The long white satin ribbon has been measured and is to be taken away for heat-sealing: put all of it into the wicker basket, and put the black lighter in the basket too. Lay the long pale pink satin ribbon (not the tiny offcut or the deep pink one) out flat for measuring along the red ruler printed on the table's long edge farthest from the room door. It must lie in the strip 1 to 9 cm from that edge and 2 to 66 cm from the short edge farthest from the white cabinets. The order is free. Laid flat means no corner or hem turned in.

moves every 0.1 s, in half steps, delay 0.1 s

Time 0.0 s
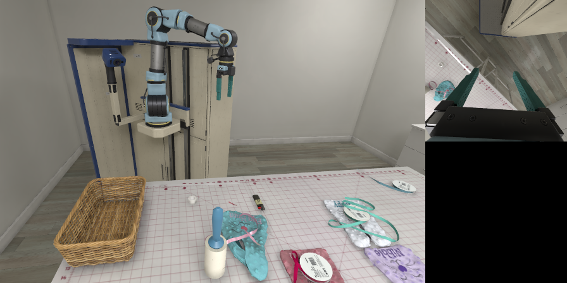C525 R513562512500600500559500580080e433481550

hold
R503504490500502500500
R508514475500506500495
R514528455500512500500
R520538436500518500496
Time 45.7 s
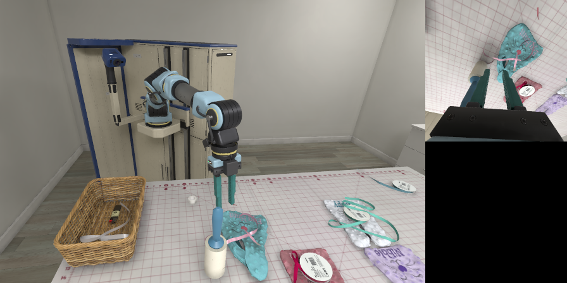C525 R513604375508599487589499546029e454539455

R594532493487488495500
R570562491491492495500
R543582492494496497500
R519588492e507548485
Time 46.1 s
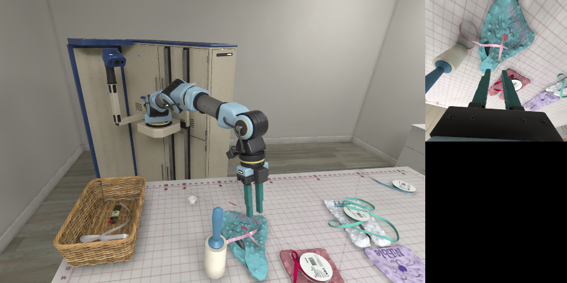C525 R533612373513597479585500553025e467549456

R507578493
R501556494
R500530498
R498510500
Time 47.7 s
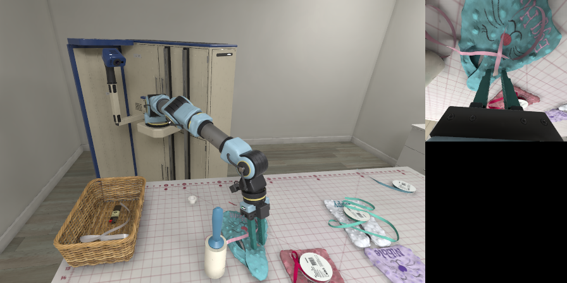C525 R537637371515596477584500554023e469562453

hold
R498498502500500500496
R498498502500500500496
R500498500500500500496
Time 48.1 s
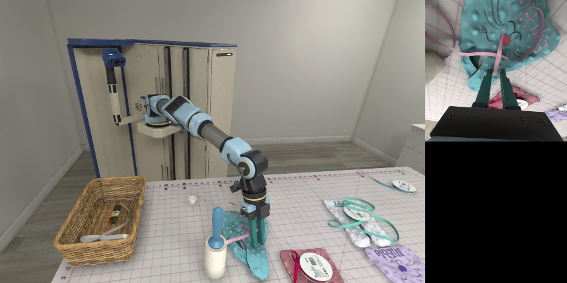C525 R537637371515596477584500554018e469562453

R500500500500500500496
R500500500500500500496
R498498500500500500497
hold
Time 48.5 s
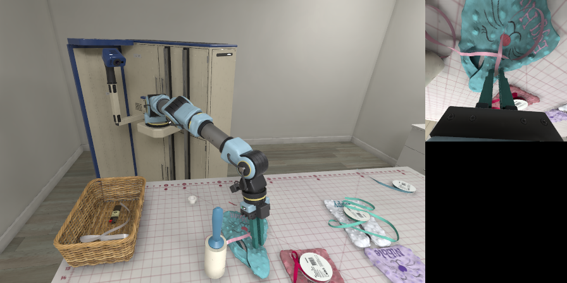C525 R537637371515596477584500554011e469562453

R500500502500500500497
R500500502
R498498502500500500497
hold
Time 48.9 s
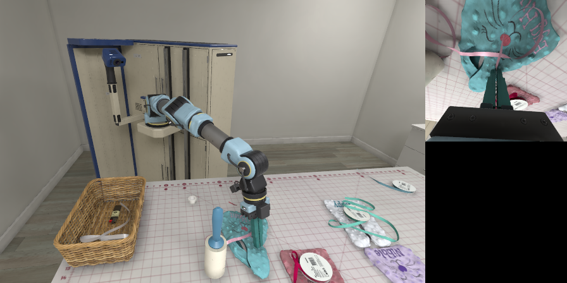C525 R537637371515596477584500554002e469562453

hold
R500498500500500500505
hold
hold
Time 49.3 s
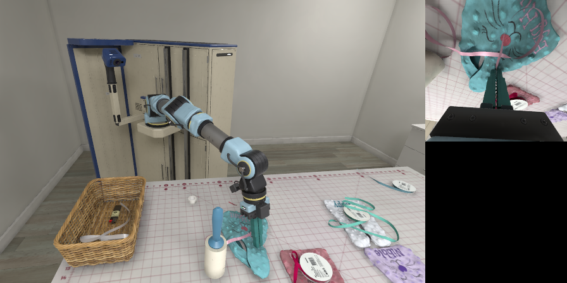C525 R537637371515596477584500554002e469562453

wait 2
R498480502
R498460504
R496440504
R496432504
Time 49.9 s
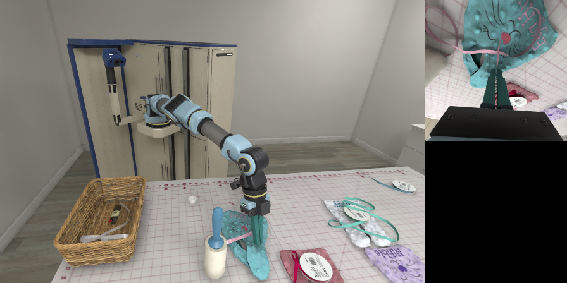C525 R537633371515596477584500554002e469560453

R496438504
R496452504
R498474504
hold
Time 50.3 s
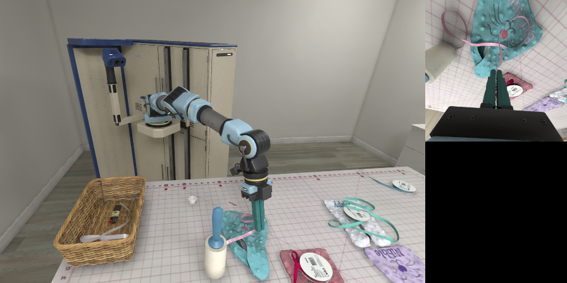C525 R536621372515596477584500554002e468553455

hold
hold
hold
hold
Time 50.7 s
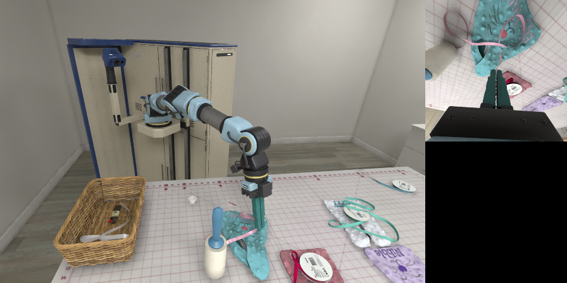C525 R536620372515596477584500554002e468553455

hold
hold
hold
hold
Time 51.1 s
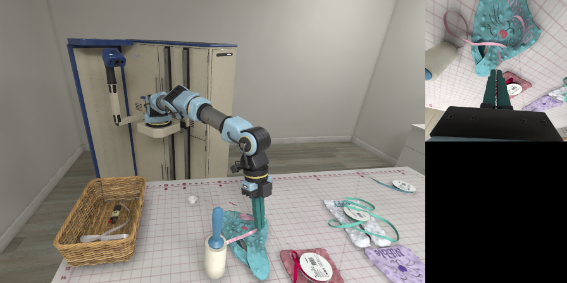C525 R536620372515596477584500554002e468553455

hold
R498492502
R498486502498502500500
R496476504
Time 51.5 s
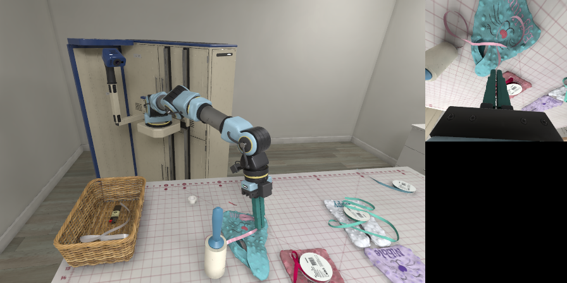C525 R536620372515596477584500554002e468553455

R496470504496502500500
R497462506496504500500
R497454508494504501500
R495446511494504501500
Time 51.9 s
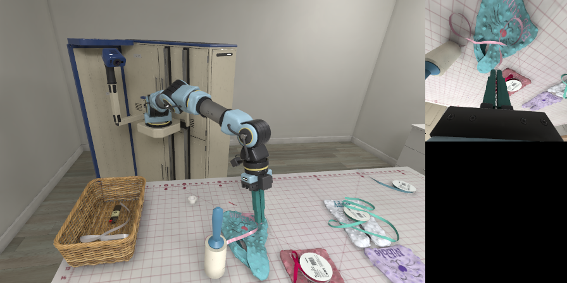C525 R536615373514596475585501552002e467547456

R493438511494506501500
R493430511492508501500
R493422513492508501500e486452523
R491414515490508501500e484450524
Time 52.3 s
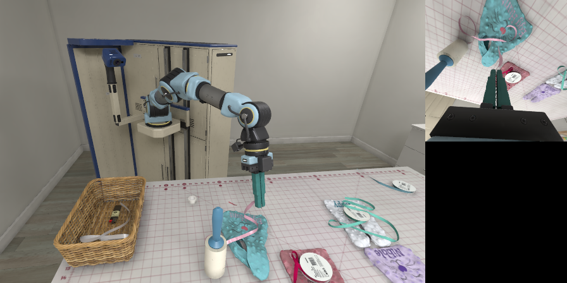C525 R534601375512594468588505548002e465537460

R489408515490508499500
R491404515490508499500
R491404513490508499500
R493404513488508497500
